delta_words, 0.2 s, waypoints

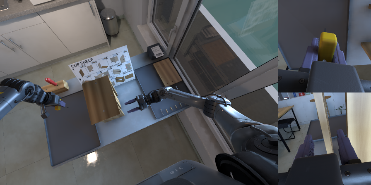R -74 773 163, -93 0 -36, -36 0 93, 47. L -485 722 168, 0 100 -1, 99 0 11, 26. Base. Camera 963, 0 94 33, 100 0 0

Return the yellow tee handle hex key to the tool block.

R right 0 L left 7 down 20 near 3 ccw 8 close 26 B500500500
